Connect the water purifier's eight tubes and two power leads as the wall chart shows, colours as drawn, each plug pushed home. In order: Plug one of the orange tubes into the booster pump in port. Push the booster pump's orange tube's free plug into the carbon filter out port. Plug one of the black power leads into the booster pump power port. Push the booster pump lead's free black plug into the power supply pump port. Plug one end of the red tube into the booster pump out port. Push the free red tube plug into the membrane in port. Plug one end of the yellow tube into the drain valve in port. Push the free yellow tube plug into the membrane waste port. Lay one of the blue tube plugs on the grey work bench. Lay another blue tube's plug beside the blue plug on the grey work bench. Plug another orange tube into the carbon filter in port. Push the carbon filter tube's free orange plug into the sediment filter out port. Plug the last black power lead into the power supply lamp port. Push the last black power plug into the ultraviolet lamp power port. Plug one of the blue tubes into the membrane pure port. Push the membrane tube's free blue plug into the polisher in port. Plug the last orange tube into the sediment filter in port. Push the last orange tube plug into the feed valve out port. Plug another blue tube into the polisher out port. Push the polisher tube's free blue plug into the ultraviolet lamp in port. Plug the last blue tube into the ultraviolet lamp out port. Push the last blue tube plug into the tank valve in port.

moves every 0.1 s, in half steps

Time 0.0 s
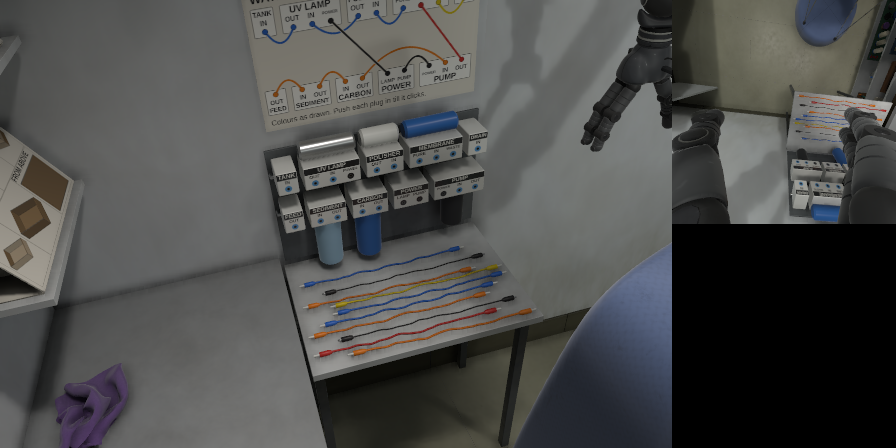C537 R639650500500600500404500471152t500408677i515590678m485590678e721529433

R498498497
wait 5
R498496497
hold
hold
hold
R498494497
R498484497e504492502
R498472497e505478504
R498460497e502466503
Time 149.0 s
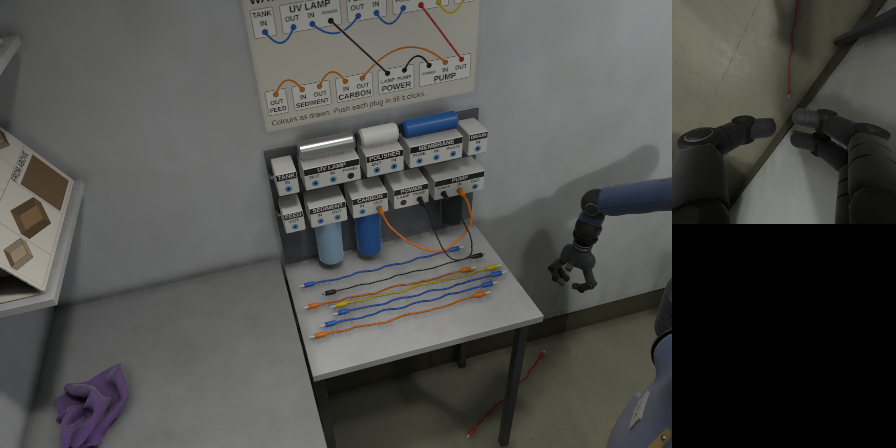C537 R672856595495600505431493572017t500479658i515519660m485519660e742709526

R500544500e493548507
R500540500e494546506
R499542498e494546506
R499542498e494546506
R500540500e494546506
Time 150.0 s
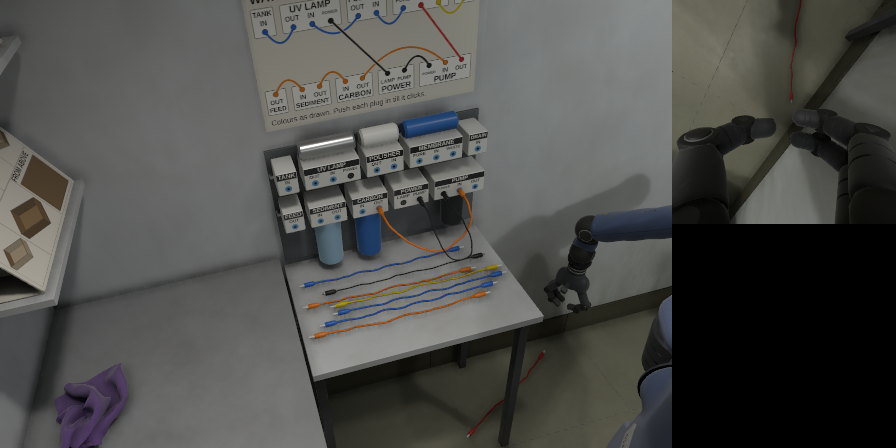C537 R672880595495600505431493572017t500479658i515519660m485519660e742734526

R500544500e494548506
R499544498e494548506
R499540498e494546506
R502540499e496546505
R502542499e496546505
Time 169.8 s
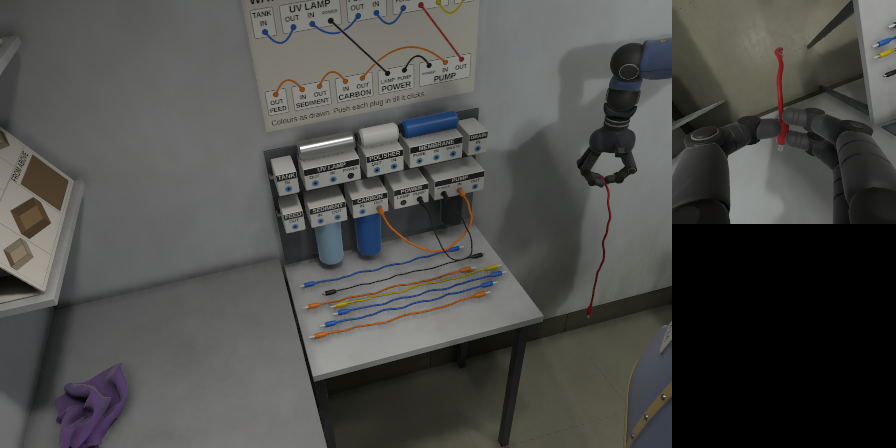C537 R669733574500600500402500521002t500485658i515507662m485512660e751618510

R498460497e498466504
R498462497e498466504
R499462498e498468504
R499462498e498470504
R499464498e499472506
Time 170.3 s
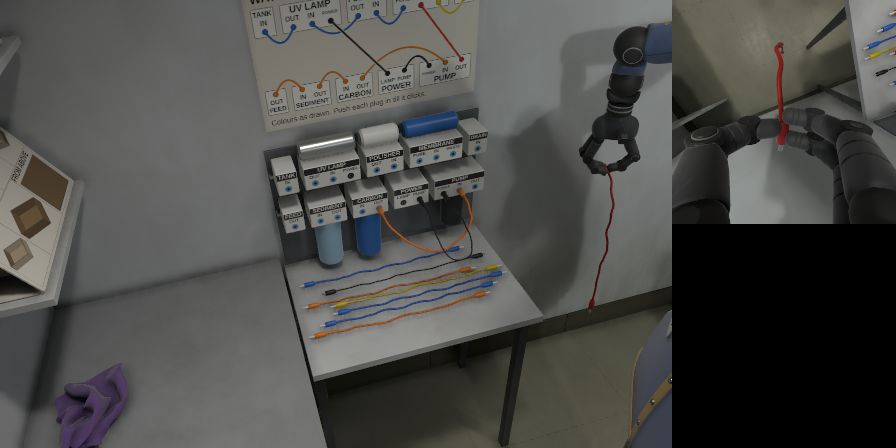C537 R669723574500600500402500521002t500485658i515507662m485512660e751608510

R501462497e499466506
R499456498e498458504
R499456498e498460504
R499452498e498462504
R499454498e498462504
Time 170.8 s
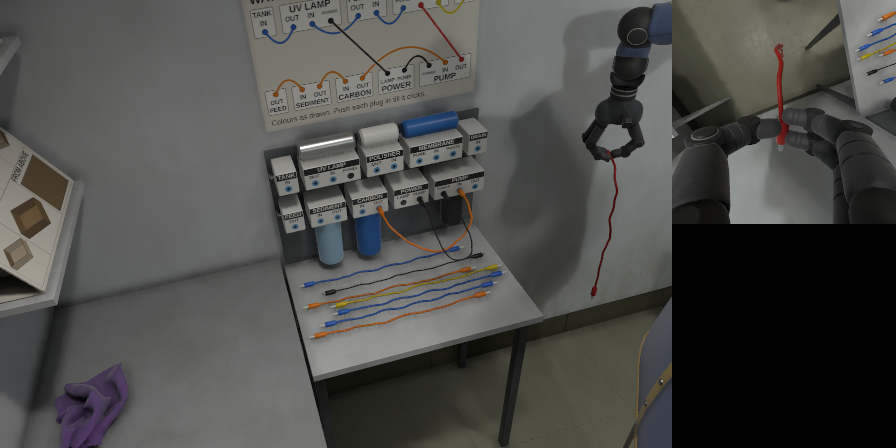C537 R669712574500600500402500521002t500485658i515507662m485512660e751597510

R499458498e498464504
R499462498e498466504
R501464497e498468504
R500462496e498468504
R498464497e499468506
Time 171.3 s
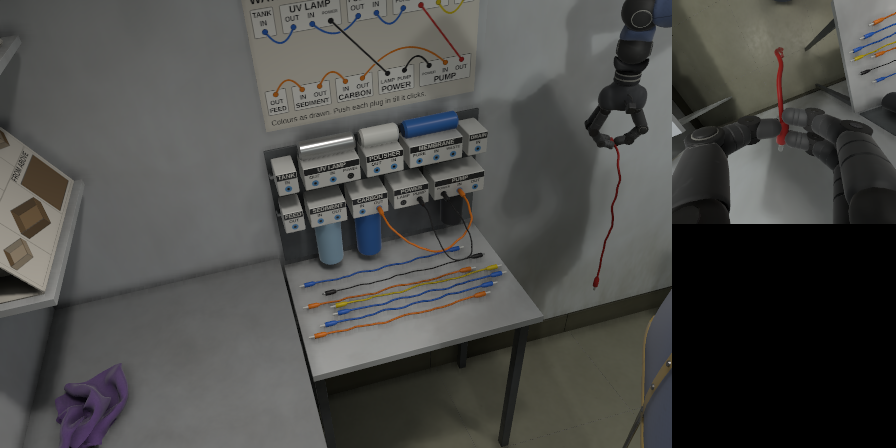C537 R669703574500600500402500521001t500485658i515507662m485512660e751587510

R499456498e498464504
R499458498e498466504
R499464498e498468504
R499466498e497470507
R501458497e498466504
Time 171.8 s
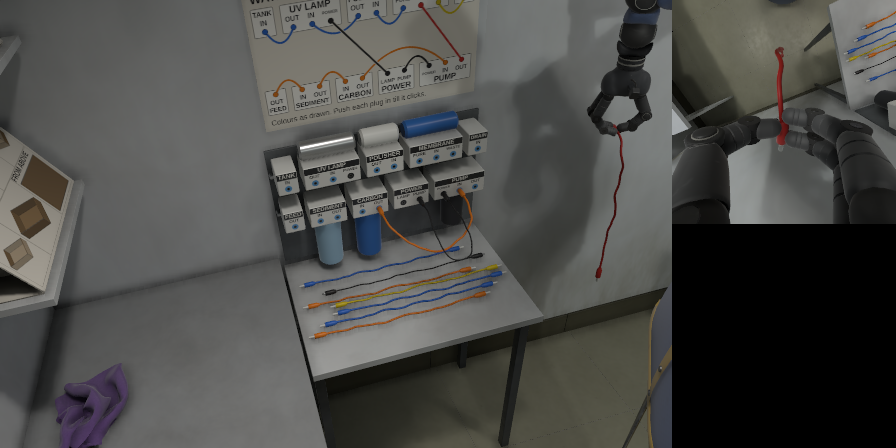C537 R669692574500600500402500521002t500485658i515507662m485512660e751578510

R499460498e498464504
R498460497e498466504
R498460497e498468504
R501462497e498468504
R501464497e499468506
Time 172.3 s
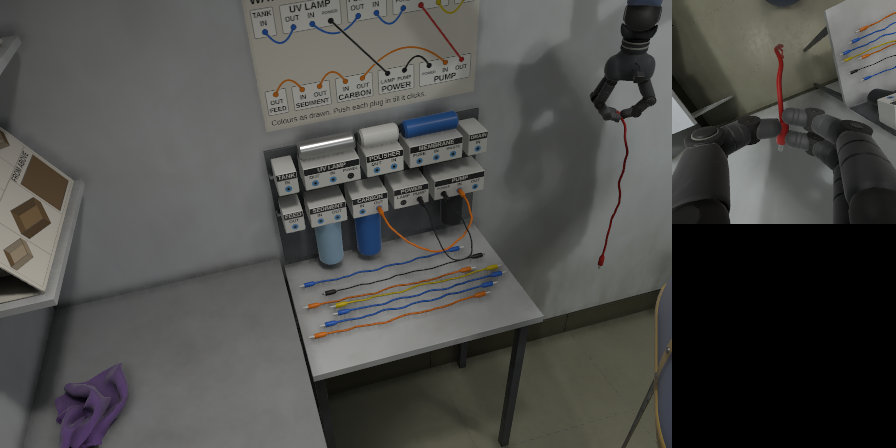C537 R669682574500600500402500521002t500485658i515507662m485512660e751567510

R499458498e497464507
R499456498e496460505
R498460497e496464505
R498466497e497468507
R499474498e497472507
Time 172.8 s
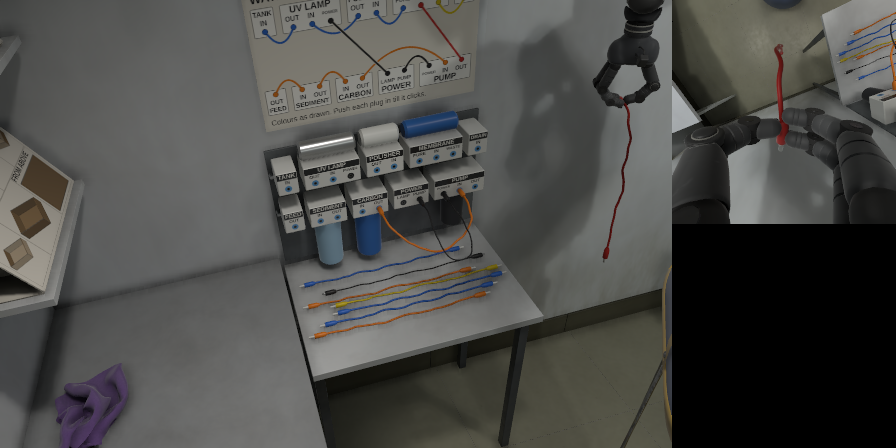C537 R669673574500600500402500521002t500485658i515507662m485512660e751557510

R501480497e496482505
R501488497e498492504
hold
hold
hold
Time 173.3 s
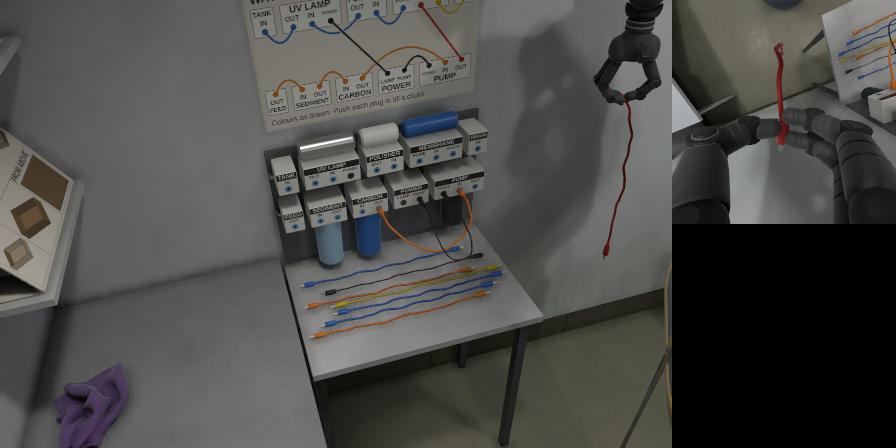C537 R669671574500600500402500521001t500485658i515507662m485512660e751554510

R498494497
hold
hold
hold
hold
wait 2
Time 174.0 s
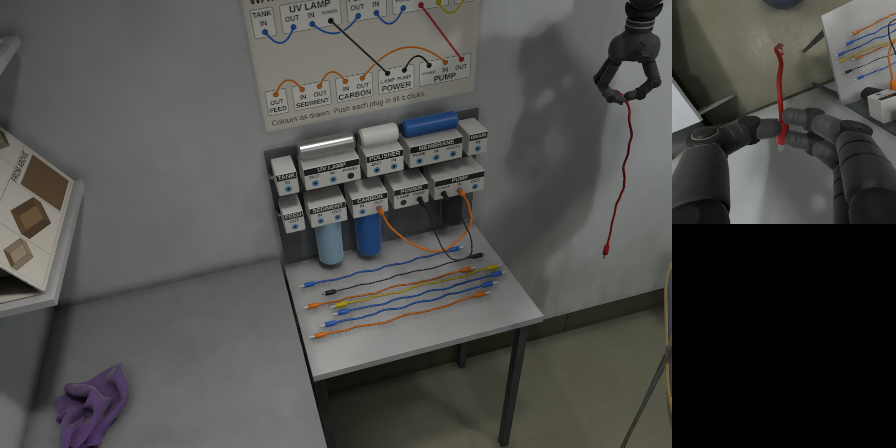C537 R669671574500600500402500521001t500485658i515507662m485512660e751554510

hold
hold
hold
hold
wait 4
B501501500
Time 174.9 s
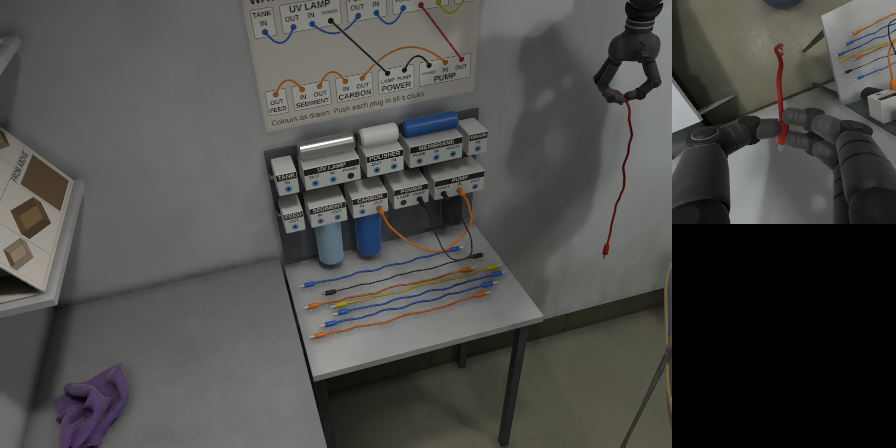C537 R669671574500600500402500521001t500485658i515507662m485512660e751554510

B506506500
B515514500
B525523499
B533531499
B538537500
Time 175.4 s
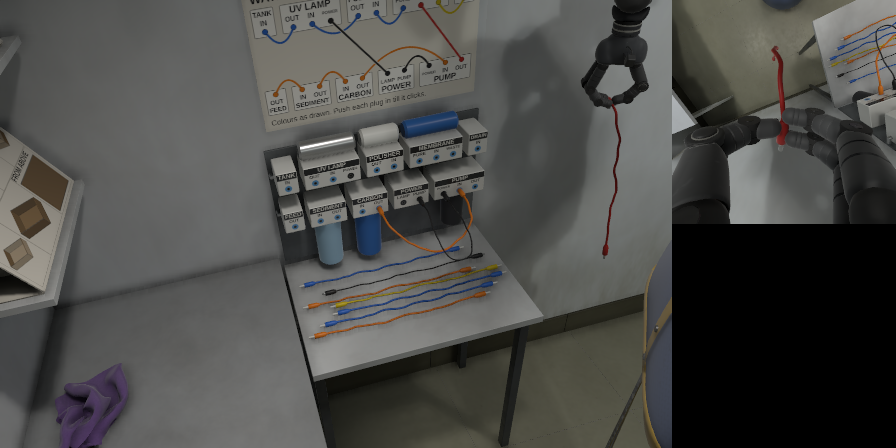C537 R660671570500600500402500522001t500485658i515507662m485512660e738554506

B543541500
B545542500
B544542500
B541539500
B537535500
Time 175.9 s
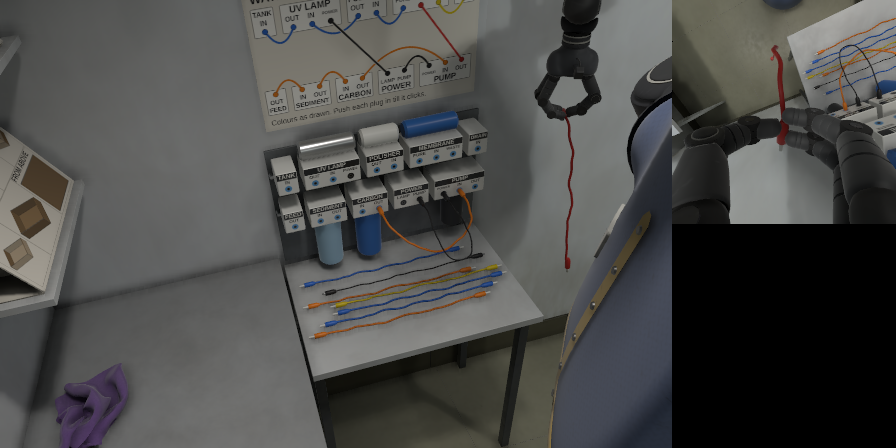C537 R625671559501600500402501522001t500485658i515507662m485512660e707554495

B530529500
B522521500
B513512500
hold
R506498499
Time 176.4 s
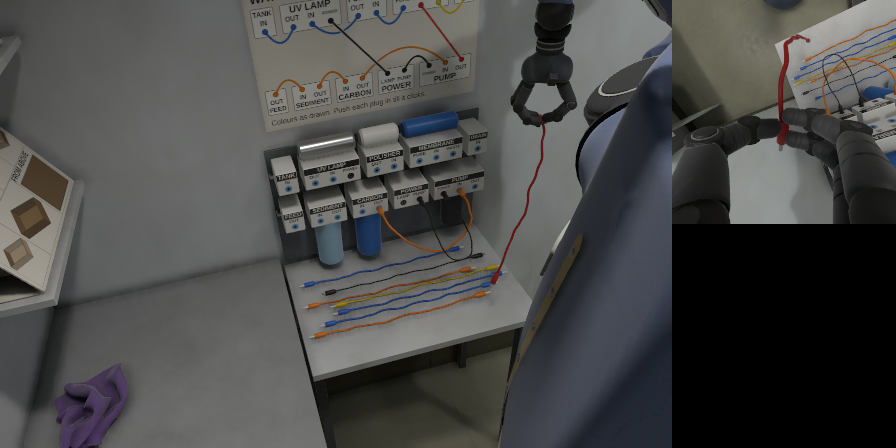C537 R612671554501600500402501522002t500485658i515507662m485512660e694554490

hold
hold
hold
hold
hold
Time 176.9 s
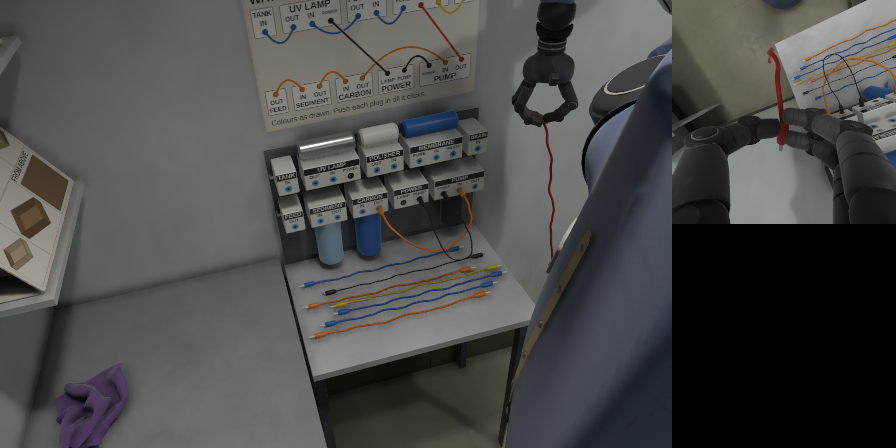C537 R612671554500600500402500522001t500485658i515507662m485512660e694554490

hold
hold
Rt500512494
Rt500511494
hold
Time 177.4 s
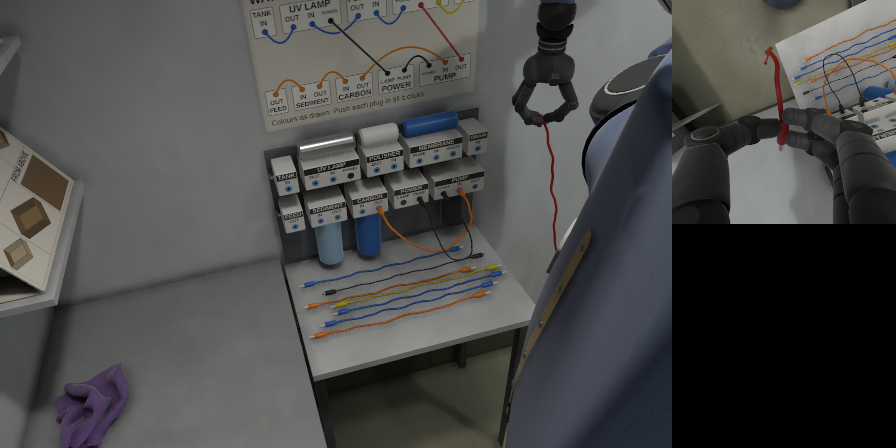C537 R613671555500600500402500522001t500485659i515507662m485512660e694554490

Rt500512493
Rt500511494
hold
hold
hold
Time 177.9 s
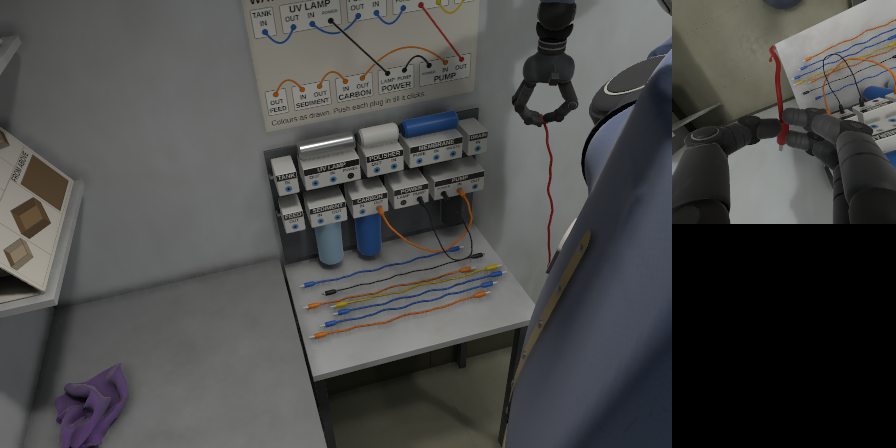C537 R612671555500600500402500522001t500485659i515507662m485512660e694554490

hold
hold
hold
hold
hold
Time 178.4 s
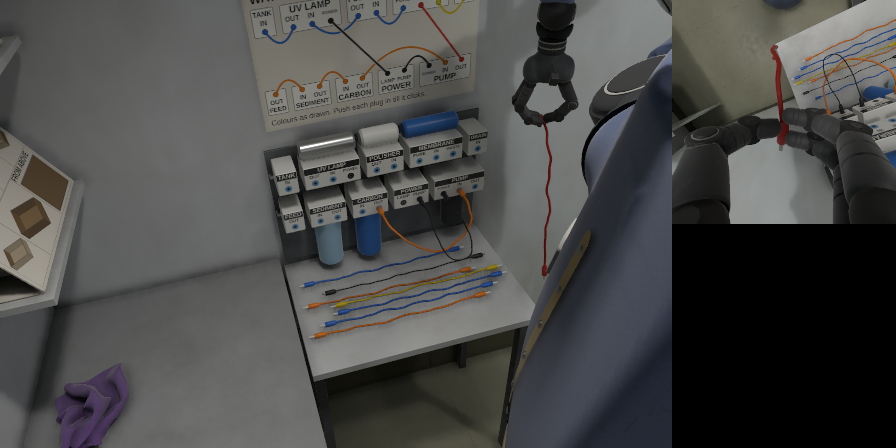C537 R612671555500600500402500522001t500485659i515507662m485512660e694554490

hold
hold
hold
hold
hold
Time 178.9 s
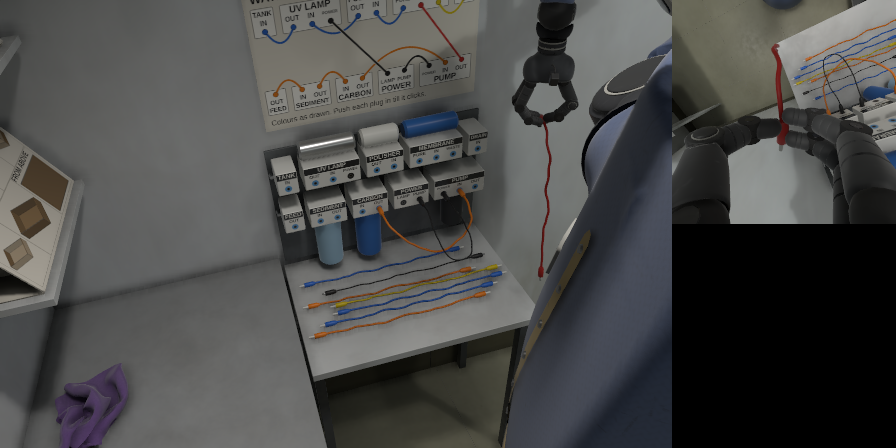C537 R612671555500600500402500522001t500485659i515507662m485512660e694554490

Rt500512493
Rt500511494
hold
Rt500512493
Rt500511494
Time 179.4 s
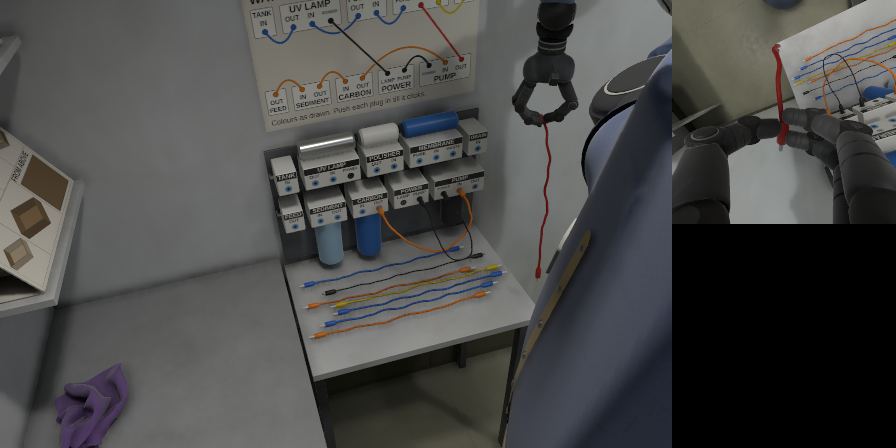C537 R612671555500600500402500522001t500485659i515507662m485512661e694554490

hold
Rt500512493
Rt500511494
R498496497
R489498493e489490509
